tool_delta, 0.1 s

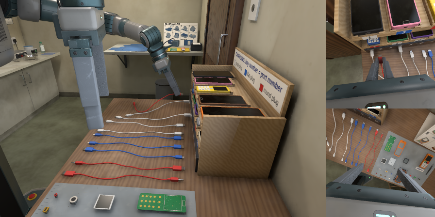R -124 163 346, 0 100 0, 18 0 -98, 128. L 62 330 824, 43 90 -3, -8 0 -100, 15. Camera 416, 0 45 89, 100 0 0

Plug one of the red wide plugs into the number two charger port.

R500500500 L498500544500501500485
